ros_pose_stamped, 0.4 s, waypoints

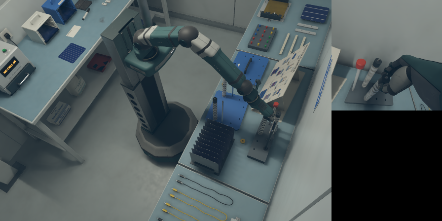R 784 35 246, 6 20 -98, 97 -25 1, 22, tips 15 27 124, 24 63 126, 7 64 125. Base. Camera 945 -739 1564, -41 34 -85, 80 57 -16
pose: {position: {x: 0.7845, y: 0.0353, z: 0.2462}, orientation: {x: -0.787, y: -0.608, z: -0.085, w: 0.062}}
gripper: {position: 0.0220}
thumb: {thumb_x: 0.0151, thumb_y: 0.0268, thumb_z: 0.1245}
index: {index_x: 0.0239, index_y: 0.0632, index_z: 0.1260}
middle: {middle_x: 0.0066, middle_y: 0.0643, middle_z: 0.1252}
base: {forward: 0.0000, left: 0.0000, turn_left: 0.000}

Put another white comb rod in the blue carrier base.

pose: {position: {x: 0.7845, y: 0.0353, z: 0.2462}, orientation: {x: -0.787, y: -0.607, z: -0.085, w: 0.061}}
gripper: {position: 0.0053}
thumb: {thumb_x: 0.0159, thumb_y: 0.0371, thumb_z: 0.1218}
index: {index_x: 0.0231, index_y: 0.0563, index_z: 0.1240}
middle: {middle_x: 0.0067, middle_y: 0.0600, middle_z: 0.1235}
base: {forward: -0.0001, left: 0.0000, turn_left: -0.001}
